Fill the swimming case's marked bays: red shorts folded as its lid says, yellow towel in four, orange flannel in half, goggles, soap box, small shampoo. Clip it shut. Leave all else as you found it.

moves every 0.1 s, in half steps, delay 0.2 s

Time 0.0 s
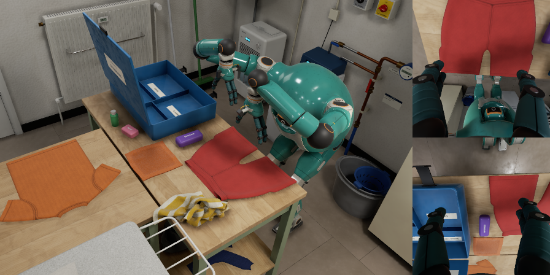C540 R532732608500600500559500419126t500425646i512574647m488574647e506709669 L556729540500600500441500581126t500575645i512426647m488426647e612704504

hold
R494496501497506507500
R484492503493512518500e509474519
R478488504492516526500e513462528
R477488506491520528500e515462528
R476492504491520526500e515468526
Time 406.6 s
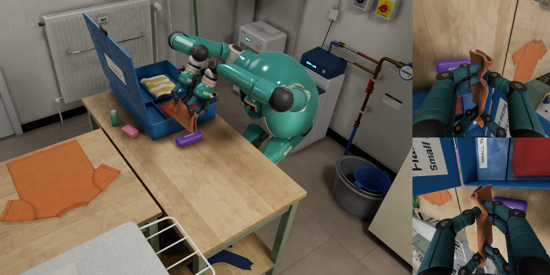C540 R479732592461588474573547550000t500493642i512507644m488507644e472698676 L496732568462588473427453450000t500507642i512493643m488493644e576688540

B502461501
B502460500
B501459500
B501459500
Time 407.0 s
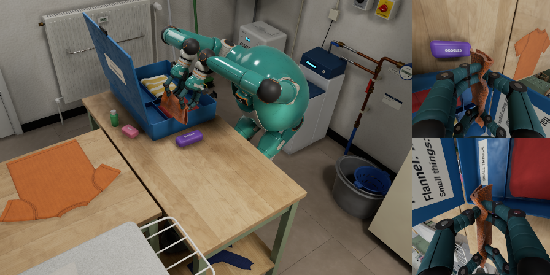C540 R469732605461588473573547550000t500493642i512507644m488507644e462698689 L486732582462588473427453450000t500507642i512493643m488493644e566688554

B501459500
B501459500
B501459501
B501459501
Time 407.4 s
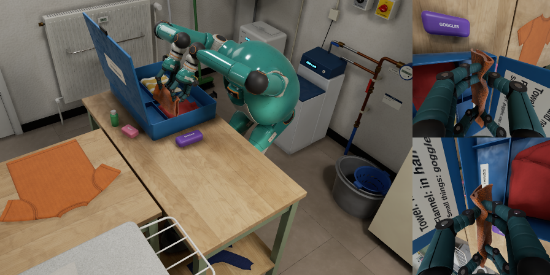C540 R458732620461588473573547550000t500492642i512507644m488507644e451698704 L476732596462588473427453450000t500507642i512493643m488493644e556688568

B501460500
B501460500
B501461501
B501461501
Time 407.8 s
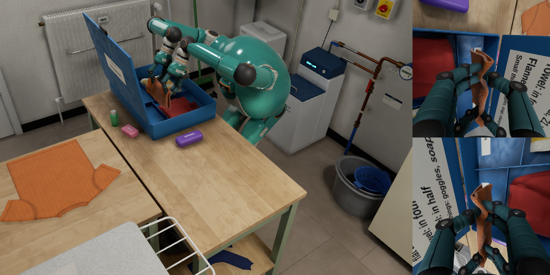C540 R447732635461588473573547550000t500492642i512507644m488507644e441698717 L464732612462588473427453450000t500507642i512493643m488493644e546688582

B501462500
B501463500
B501465500
B501466500
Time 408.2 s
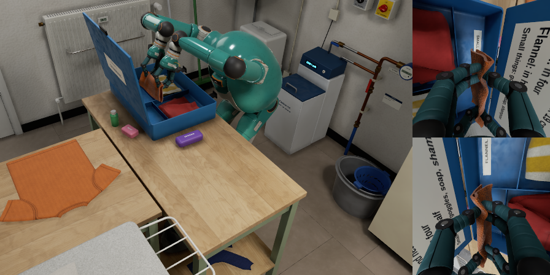C540 R439732647461588473573547550000t500492642i512507644m488507644e431698731 L456732623462588473427453450000t500507642i512493643m488493644e536688596

B501467500
B501469501
B501470501
B501471500
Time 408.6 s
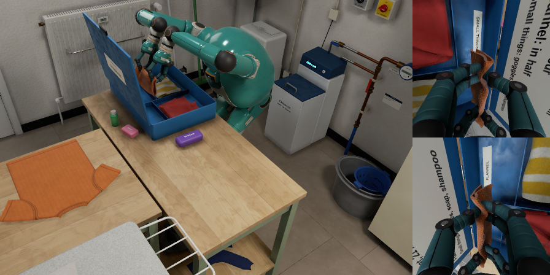C540 R429732660462588473573547550000t500492642i512507644m488507644e423698742 L446732636462588473427453450000t500507642i512493643m488493644e528688607

B501473500
B501475500
B501477500
B500478500
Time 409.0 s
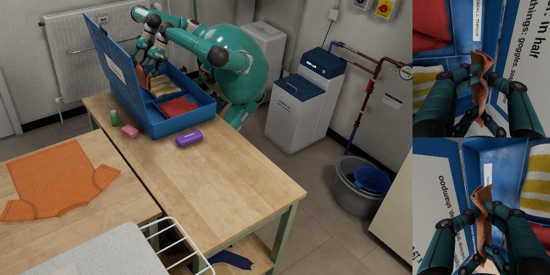C540 R422732669462588473573547550000t500492642i512507644m488507644e416698751 L439732646462588473427453450000t500507642i512493643m488493644e521688616

B500480500
B500483500
B501485500
B501487501
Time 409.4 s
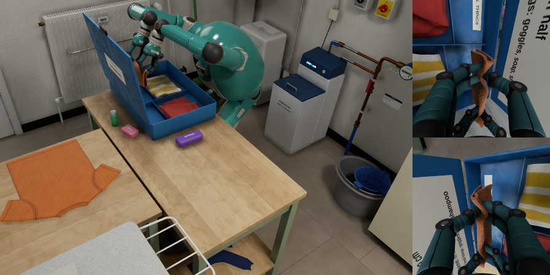C540 R418732676462588473573547550000t500492642i512507644m488507644e411698758 L435732652462588473427453450000t500507642i512493643m488493644e516688623

B500489501
B500492500
B500494500
B500496500
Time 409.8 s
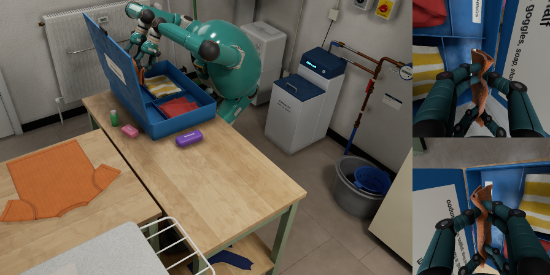C540 R414732679462588473573547550000t500492642i512507644m488507644e408698762 L432732656462588473427453450000t500507642i512493643m488493644e513688627

hold
hold
hold
hold
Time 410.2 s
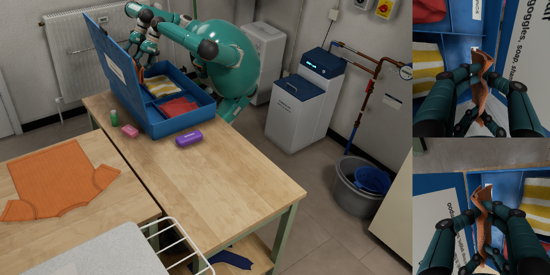C540 R414732681462588473573547550000t500492642i512507644m488507644e408698763 L431732657462588473427453450000t500507642i512493643m488493644e513688628

hold
hold
hold
hold
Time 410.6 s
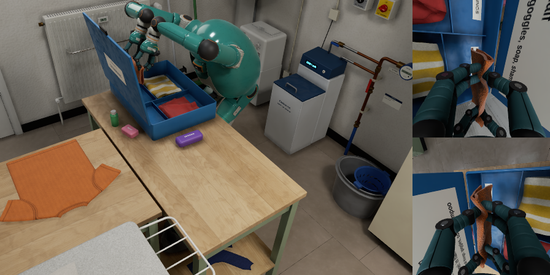C540 R414732681462588473573547550000t500492642i512507644m488507644e408698763 L431732657462588473427453450000t500507642i512493643m488493644e513688628

hold
hold
hold
hold
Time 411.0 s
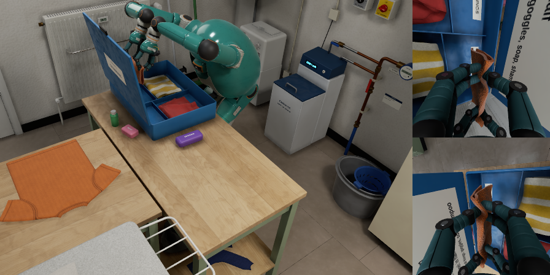C540 R414732681462588473573547550000t500492642i512507644m488507644e408698763 L431732657462588473427453450000t500507642i512493643m488493644e513688628

R493518495495500507500 L489516496495500507500
R488536488490500512500 L480534489492500514500
R481544485490500514500 L475544484491500516500
R479540486489500516500 L474542482489500516500
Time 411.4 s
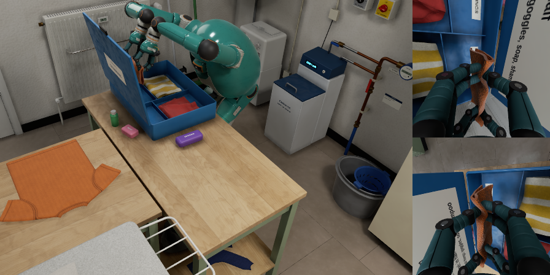C540 R413734680459586471571550549000t500492642i512507644m488507644e407701763 L430734656459586471429450451000t500507642i512493643m488493644e512690627

R479542486489500516500 L479540484489500516500
R479542486490500514500 L483542483488502514500i500518491
R483542487492500512500 L485542486492502512500
R490540490494500509500 L488542490494500509500
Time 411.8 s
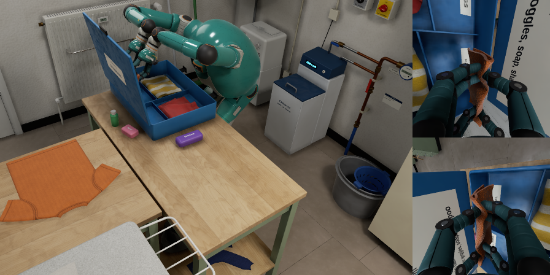C540 R408743676449579465565562545000t500492642i512507644m488507644e405706763 L424743652449579465435438455000t500507642i512493643m488493644e511695625

R493540493494500509500 L491540494496500509500e493514497
R493538495494500509500 L491536496496500509500
R493538493495500507500 L493538493494500509500
R493538493495500507500 L495540495495500507500
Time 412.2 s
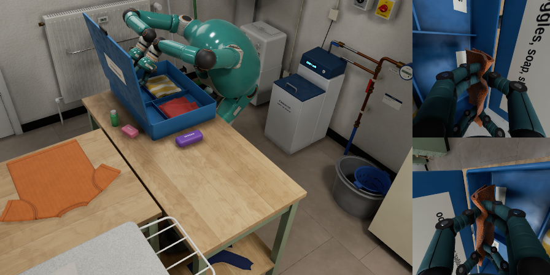C540 R406752674444573461560568541000t500492643i512507644m488507644e403711763 L422751650444573461440432458000t500507642i512493643m488493644e510699624

R498530498 L500530498
R503518506500500498500 L505520503500500500500
R505512507503500495500 L507516507502500498500
R505514507503500495500 L509516506503500495500
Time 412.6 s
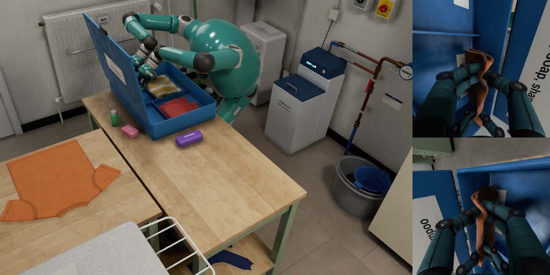C540 R405759673441570459557572540000t500492643i512507644m488507644e403715763 L421758650441570460442429460000t500508642i512493643m488493644e508702623

R505516507503500495500 L507514505503500495500
R505516507 L507514505503500495500
R507514505504500497500 L507514507503500495500
R507514505503500495500 L507512507
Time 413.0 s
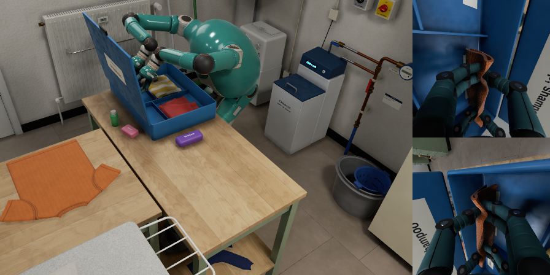C540 R406762675444573461560569541000t500492643i512507644m488507644e402716763 L422762651443572461440431459000t500507642i512493643m488493644e508704623

L505508503502500498500
hold
hold
hold
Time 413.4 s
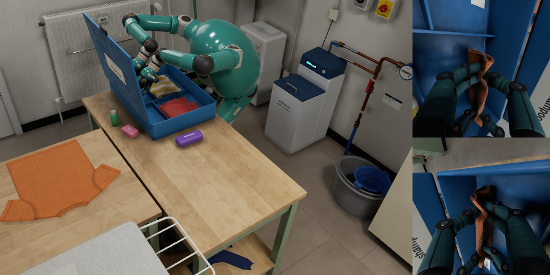C540 R407764676445575462561567542000t500492643i512507644m488507644e402717763 L424764652445574462439433458000t500507642i512493643m488493644e508704623

R505504503502500498500 L505504503502500498500
R511510506503500495500e502498498 L509510504
R512512508503500495500e502494500 L511512506503500495500
R512512508503500495500e500500500 L511512506503500493500
R511514506503500495500 L509510506503500495500
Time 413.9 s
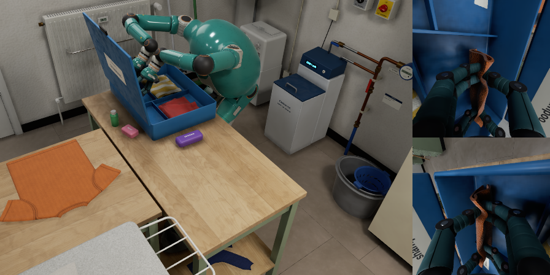C540 R409766677447576463563565543000t500492643i512507644m488507644e402716763 L425766653447576463437435457000t500507642i512493643m488493644e508705622

R511514506505500495500 L510510508503500495500
R509512506505500495500 L507510507505500493500
R507508505505500493500 L505508503505500493500
R505506505505500493500 L505506503505500495500e500496502
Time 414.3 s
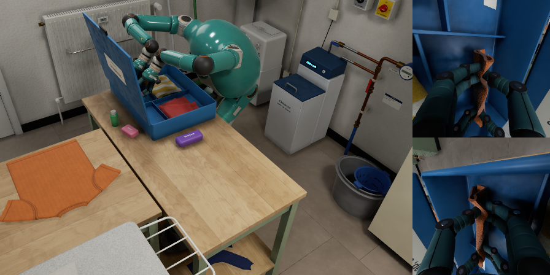C540 R411768678449579465565561545000t500492642i512507644m488507644e402717763 L427768654449579465435438455000t500507642i512493643m488493644e508705622

R505506505505500493500 L505506503505500495500e500496502
R505504505503500493500 L505506503505500493500e498496502
R505504503503500493500 L505506503505500493500
hold
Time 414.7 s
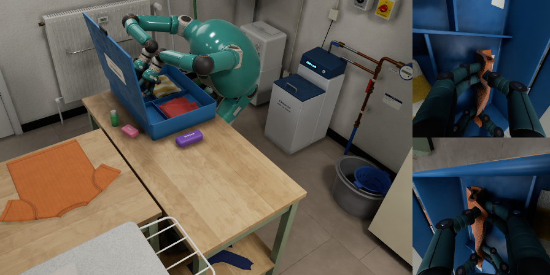C540 R412770679454583468568556547000t500492642i512507644m488507644e402717763 L428769655453582468432443453000t500507642i512493643m488493644e508704623

R502502500 L502502500
hold
L500500500
Lt500477486
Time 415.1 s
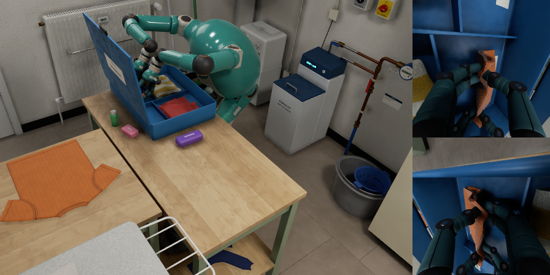C540 R413770680455584469569555548000t500492642i512507644m488507644e402717763 L429770655455584469431446452000t500507642i512493643m488493644e508704623

Rt500518490i500487494m500487494 L502500502t500483491i500512495m500513494
R502498502t500502499i500500499m500501500 L505498503t500499499i500499500m500500499
R503496504502500500500t500490502i500510502m500510502 L505496503500500498500t500511503i500490503m500490502
R503494504502500498500t500489503m500510503 L502494502t500511503i500490503m500490502
R502494502t500483503i500516502m500515502 L500494502502500498500t500517503i500485502m500485502
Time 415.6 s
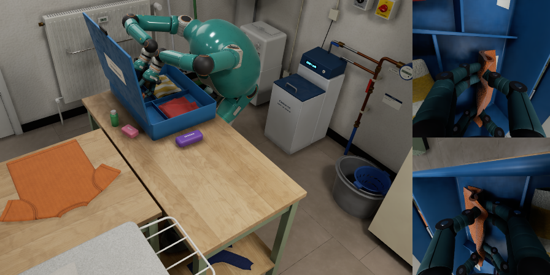C540 R413769680456584469569554548007t500488644i512512645m488512645e402717763 L430769656456584469431446452009t500513644i512487645m488488645e508704623

R502494502502500498500t500493501i500507501m500507501 L503494504t500507501i500494501m500493501
R502492502t500492500i500509501m500508500 L503494504502500498500t500508500i500492500m500492500
R503490504502500498500t500497500i500503500m500503500 L505492503502500498500t500503500i500496500m500496500
R505490503503500495500t500493500i500507500m500507500 L502490502503500495500t500507500i500492500m500493500
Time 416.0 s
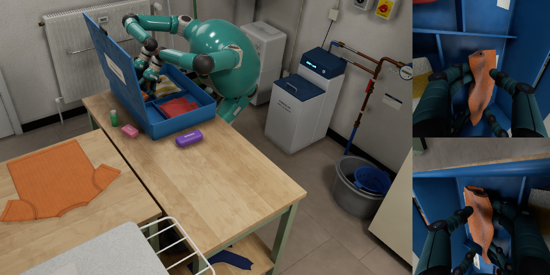C540 R414768681457585470570552549031t500475645i512523647m488524647e402716763 L430768656457585470430448452032t500525645i512477647m488476646e508703623

R505490503503500495500t500497500i500504500m500504500 L502488502503500495500t500503500i500496500m500496500
R507484503503500495500t500495500i500505500m500505500 L505482503503500495500t500504500i500496500m500495500
R507478507503500495500i500504500 L509478504503500495500t500503500i500497500
R509474506503500495500m500503500 L511474506503500495500
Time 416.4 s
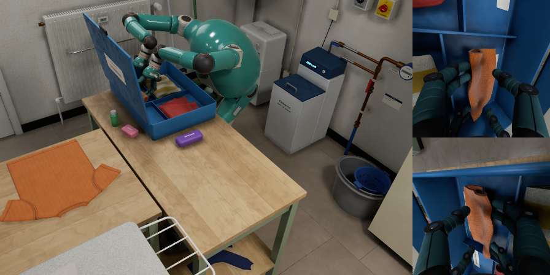C540 R415766681460587472572549550041t500471646i512528647m488528647e402715763 L431766657459587472428451451041t500530646i512471647m488471647e509702623

R509474504503500495500t500498500i500502500 L511474506503500495500t500502500i500498500m500498500
R509474504503500495500 L510474508503500495500
R507474505505500493500 L508474509505500493500
R505466505508500490500 L507468505506500489500
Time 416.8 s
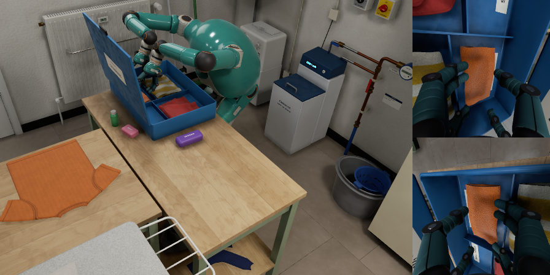C540 R417759683463589474573545551046t500468646i512531647m488531647e403712764 L434759659463589475427455449047t500532646i512469647m488469647e510699623

R505458505510500486500 L505460503510500486500
R507454505510500486500 L505454503510500486500
R507456503510500486500 L505456503510500486500e498478513
R504472501506500491500 L503470504506500491500
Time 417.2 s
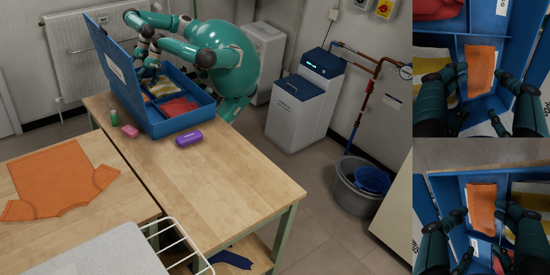C540 R418752684471593480577536553047t500467646i512531647m488531647e404708763 L435752660471593480423464447047t500532646i512469647m488468647e510697625

hold
hold
R500500500
Lt500501500i500499500
Lt500511502i500489502m500489502
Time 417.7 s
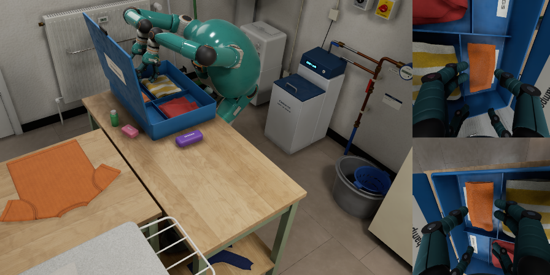C540 R419748684475595482578531554047t500467646i512531647m488531647e405707762 L435748660474595482422469446047t500532646i512469647m488468647e510694626

Lt500536500i500467500m500465500
Lt500555489i500444490m500449492
Lt500554480i500445482m500444481
Lt500535481i500463482m500461481
Lt500517488i500481488
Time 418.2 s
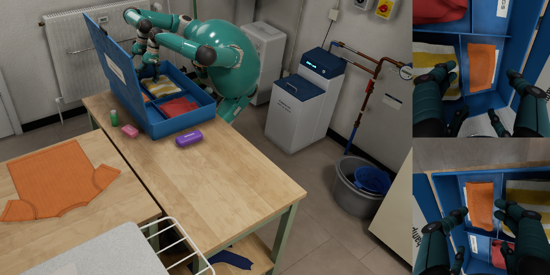C540 R419748684475595482578531554047t500467646i512531647m488531647e405707762 L435748660474595482422469446126t500585638i512416641m488418641e510694626

Li500492494
Lt500504496
Lt500501498
L503498495t500497502i500502500m500503502
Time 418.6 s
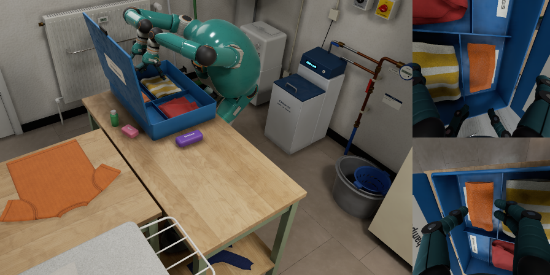C540 R419748684475595482578531554047t500467646i512531647m488531647e405707762 L435748660474595482422469446126t500602627i512397629m488398629e510694626

L518494476503500495500t500496503i500500499
L534488453506500491500i500500498m500503502
L542486442508502488500t500496504i500500498m500505503
L544486441506502489500t500494505m500506503
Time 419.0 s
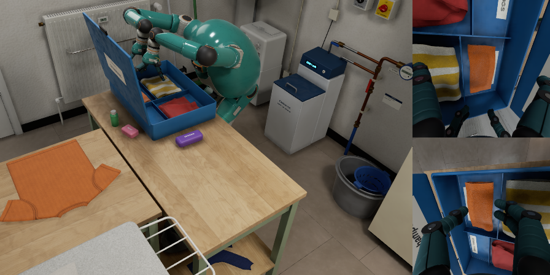C540 R419748684475595482578531554047t500467646i512531647m488531647e405707762 L438747657477596484421472446126t500599628i512404635m488401631e515695623

L543490445506500489500m500506503
L543490445506500489500t500496503i500503501m500504503
L544492439507500493500i500504502
L548492430507502495500t500498501i500504502m500502501e562508483
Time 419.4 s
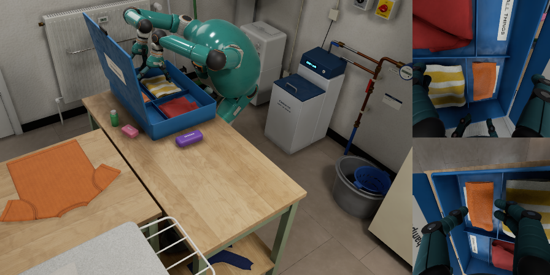C540 R419748684475595482578531554047t500467646i512531647m488531647e405707762 L448745645484598489419481445126t500594633i512404633m488407634e525697618

L550494426509502496500t500497502i500501501m500502501e564508484
L548496428509502496500t500492505i500504503m500506503
L549500432508500497500t500500501i500501500m500501501
L549502432508500497500t500495503i500506503m500506504
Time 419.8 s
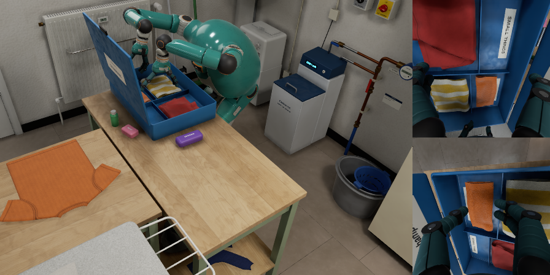C540 R419748684475595482578531554047t500467646i512531647m488531647e405707762 L458743630488599496418487445126t500590635i512408635m488410636e538699615

L547500433508500497500t500502499i500501501m500499500
L549502432508502497500t500501500i500499500
L551504432508502497500t500502499i500500501m500498499
L551508432508502497500i500501501
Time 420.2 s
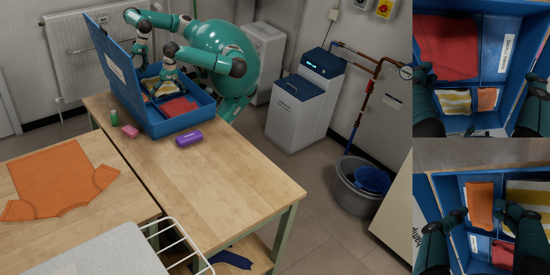C540 R419748684475595482578531554047t500467646i512531647m488531647e405707762 L470743614490599502417493445126t500589637i512411637m488412638e548702613

L551514434508500499500
L549520436506500499500
L545522437504500499500
L540524438504500501500
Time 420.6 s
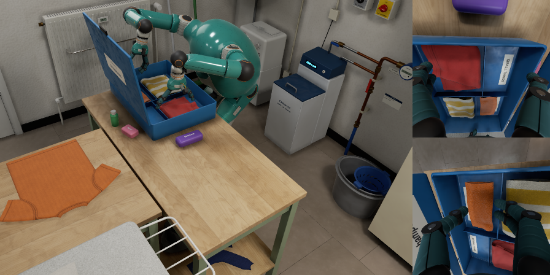C540 R419748684475595482578531554047t500467646i512531647m488531647e405707762 L479746601491599508416497445126t500589637i512411638m488412638e556706613

L540524440506500501500
L542524440506500501500
L544524441504500499500e511502502
L543524445504500499500
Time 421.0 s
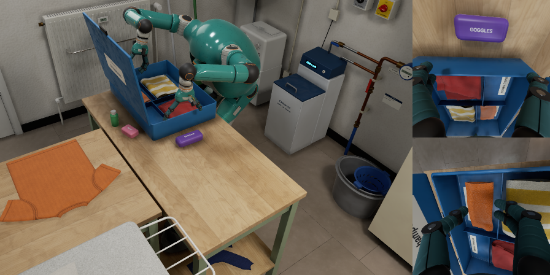C540 R419748684475595482578531554047t500467646i512531647m488531647e405707762 L488751588491599512416499445126t500589637i512412638m488412638e560708613

L526512467
hold
hold
hold
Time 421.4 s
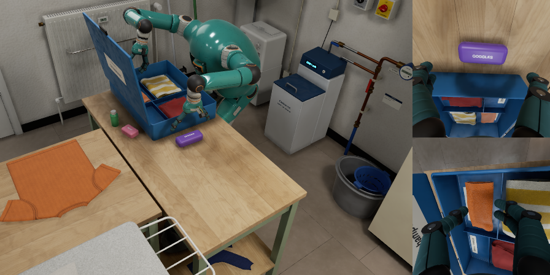C540 R419748684475595482578531554047t500467646i512531647m488531647e405707762 L495754579491598515416501446126t500589637i512412638m488412638e561708613

hold
L498530500t500499501i500501501m500501501
L498558498500502500500i500502501
L498568498500504500500t500496502i500505502m500504502
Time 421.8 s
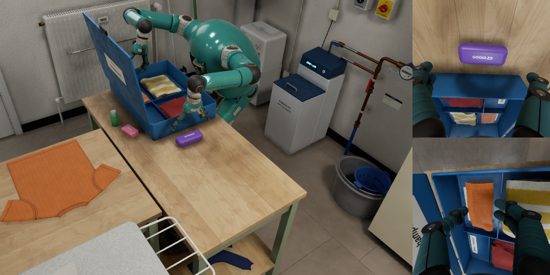C540 R419748684475595482578531554047t500467646i512531647m488531647e405707762 L495755579491598515416500446126t500589637i512412638m488412638e561709613

L498562500t500498501i500502501m500502501
L498548502
L500530502t500501499i500498499m500499500
L500522502t500498501i500502501m500502501
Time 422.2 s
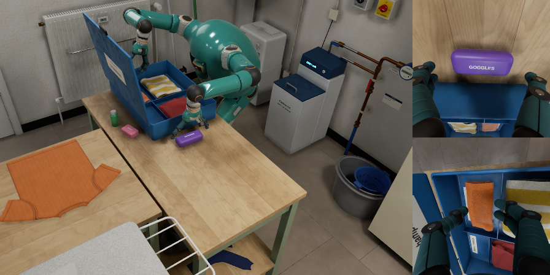C540 R419748684475595482578531554047t500467646i512531647m488531647e405707762 L495769579492599515415501447126t500586638i512415639m488414639e561711612

L500520502t500499501i500502501m500502501
L500520502t500497502i500503502m500504502
L500520502t500491505i500508504m500508504
L498514500t500501500i500499500m500499500
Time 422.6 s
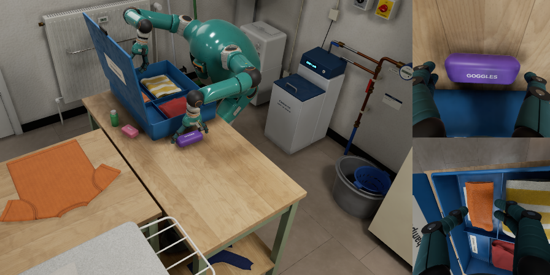C540 R419748684475595482578531554047t500467646i512531647m488531647e405707762 L495774579491599515415501447126t500585639i512416640m488416640e562712612

Lt500503499i500498499m500498499
L500500500
hold
Lt500494503i500503502m500503502
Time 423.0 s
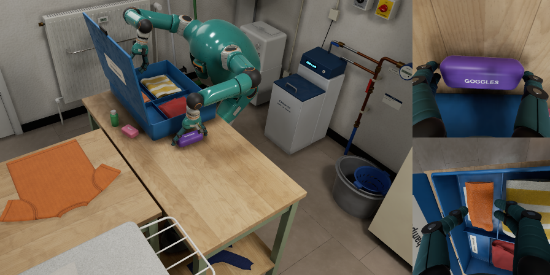C540 R419748684475595482578531554047t500467646i512531647m488531647e405707762 L495776580491599515415501447126t500585640i512416641m488417641e562713612

Lt500493504i500504503
Li500504503m500504503
Lt500501499i500505503m500504503
Li500503501m500505502
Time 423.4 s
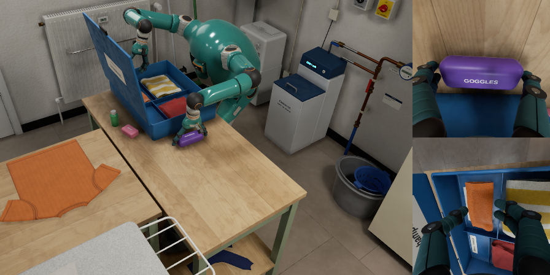C540 R419748684475595482578531554047t500467646i512531647m488531647e405707762 L495776580491599515415500447126t500580643i512419643m488419643e562713612

Lt500497501i500503501m500503501
Lt500494503i500504502m500503501
Li500504502
Lm500502501
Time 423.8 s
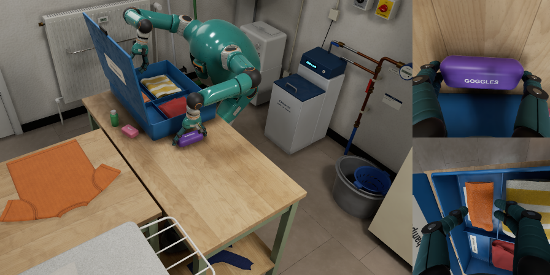C540 R419748684475595482578531554047t500467646i512531647m488531647e405707762 L495776579491599515415500447126t500578643i512422644m488424645e562713612

Lt500496502i500505502m500503501
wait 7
Lt500498501i500502501m500501501
Lt500499500i500500501m500500501
Lt500501499i500498499m500499500
Lt500503498i500498498m500498499
Li500498498m500498499
hold
L500496500i500501501
L500486498t500499500m500497498
